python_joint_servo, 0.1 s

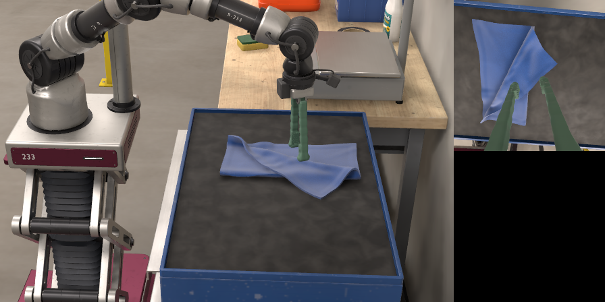R joints -54 49 26 64 -20 69 -28, 292 609 1047, -1 5 -100, 96 29 0, 47. Torso joints 228. Camera 1754 523 1889, -86 -4 -51, -5 100 0
arm.servo_j([-0.950, 0.847, 0.449, 1.117, -0.344, 1.200, -0.489])
arm.gripper.move(0.047)
torso.move(0.228)

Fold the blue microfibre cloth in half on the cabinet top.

arm.servo_j([-0.985, 0.975, 0.405, 0.917, -0.340, 1.234, -0.416])
